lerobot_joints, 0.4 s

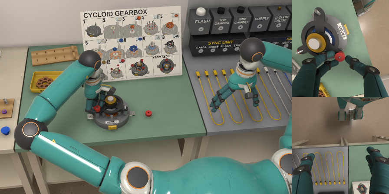R joints 139 66 -47 117 131 -115 7, 346 -135 205, 0 0 -100, 0 100 0, 126, tips 0 -75 146, 12 74 147, -12 74 147. L joints 134 96 -80 107 -71 98 -165, 487 334 87, 4 -1 -100, -89 46 -4, 20, tips 0 20 145, 12 -22 148, -12 -11 144. Torso joints 279. Base. Camera -420 301 1081, 68 -12 -72, -13 -99 4
{"right_j1.pos": 138.8, "right_j2.pos": 66.4, "right_j3.pos": -47.2, "right_j4.pos": 117.0, "right_j5.pos": 130.9, "right_j6.pos": -115.3, "right_j7.pos": 6.6, "right_grip.pos": 100, "right_thumb_x.pos": 0.0, "right_thumb_y.pos": -74.9, "right_thumb_z.pos": 145.6, "right_index_x.pos": 11.5, "right_index_y.pos": 73.6, "right_index_z.pos": 146.7, "right_middle_x.pos": -11.5, "right_middle_y.pos": 73.6, "right_middle_z.pos": 146.7, "left_j1.pos": 134.0, "left_j2.pos": 96.5, "left_j3.pos": -80.1, "left_j4.pos": 107.5, "left_j5.pos": -71.2, "left_j6.pos": 97.6, "left_j7.pos": -165.3, "left_grip.pos": 16, "left_thumb_x.pos": 0.0, "left_thumb_y.pos": 20.2, "left_thumb_z.pos": 144.9, "left_index_x.pos": 11.5, "left_index_y.pos": -22.2, "left_index_z.pos": 147.7, "left_middle_x.pos": -11.5, "left_middle_y.pos": -11.2, "left_middle_z.pos": 144.4, "t1.pos": 279.5, "forward.pos": 0.0, "left.pos": 0.0, "turn_left.pos": 0.0}

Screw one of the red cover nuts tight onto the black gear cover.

{"right_j1.pos": 138.8, "right_j2.pos": 66.4, "right_j3.pos": -47.2, "right_j4.pos": 117.0, "right_j5.pos": 131.0, "right_j6.pos": -115.3, "right_j7.pos": 6.6, "right_grip.pos": 100, "right_thumb_x.pos": 0.0, "right_thumb_y.pos": -74.9, "right_thumb_z.pos": 145.6, "right_index_x.pos": 11.5, "right_index_y.pos": 73.6, "right_index_z.pos": 146.8, "right_middle_x.pos": -11.5, "right_middle_y.pos": 73.6, "right_middle_z.pos": 146.8, "left_j1.pos": 134.1, "left_j2.pos": 96.3, "left_j3.pos": -80.0, "left_j4.pos": 107.7, "left_j5.pos": -70.8, "left_j6.pos": 97.6, "left_j7.pos": -164.9, "left_grip.pos": 28, "left_thumb_x.pos": 0.0, "left_thumb_y.pos": 26.1, "left_thumb_z.pos": 144.9, "left_index_x.pos": 11.5, "left_index_y.pos": -25.8, "left_index_z.pos": 146.5, "left_middle_x.pos": -11.5, "left_middle_y.pos": -26.5, "left_middle_z.pos": 146.4, "t1.pos": 279.5, "forward.pos": -0.1, "left.pos": -0.2, "turn_left.pos": 0.0}
